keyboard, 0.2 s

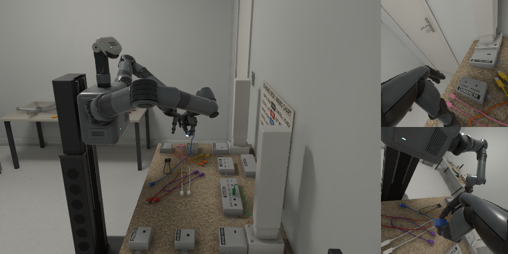R -7 510 1368, 1 100 5, -58 -4 81, 6, tips 17 30 123, 25 60 125, 6 45 63, -13 42 57. L -77 661 1813, 9 99 -6, -58 1 -81, 96, tips 17 13 122, 29 -106 123, 6 -107 125, -18 -107 121. Base. Camera 808, 0 34 94, 100 0 0

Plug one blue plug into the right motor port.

R> d1 r26 w10 e1 x6
